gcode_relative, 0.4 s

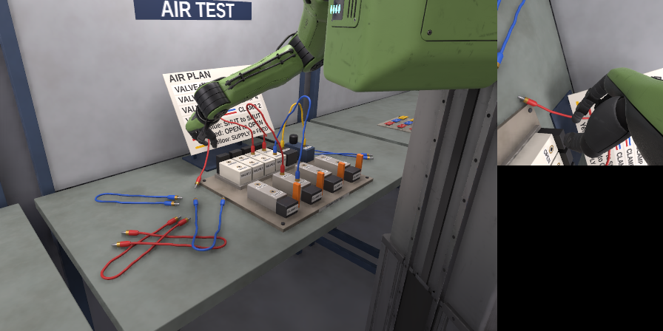R 264 -547 1035, -42 -49 -76, 73 -68 3, 2, tips 20 32 124, 21 64 126, 6 33 91, -12 73 122. Base. Camera 303 397 1361, -15 -91 -39, -99 16 0

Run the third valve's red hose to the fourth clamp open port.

G91 G1 X26.2 Y-8.7 Z-3.1 A2.2 B-5.4 C10.4 S1.8
